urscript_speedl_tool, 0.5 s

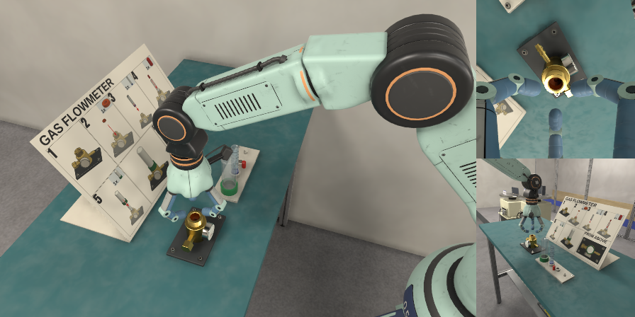R -94 606 471, -1 100 0, 15 0 -99, 40, tips 0 -28 133, 24 14 132, -24 14 133. Camera 704, 0 69 72, 100 0 0

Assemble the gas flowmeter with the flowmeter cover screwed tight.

speedl(in_tool([0.018, -0.028, -0.070, 0.00, 0.01, 0.10]), a=5)
rq_move(183)
set_thumb([0.000, 0.000, 0.000])
set_index([0.000, 0.000, 0.000])
set_middle([0.000, 0.000, 0.000])
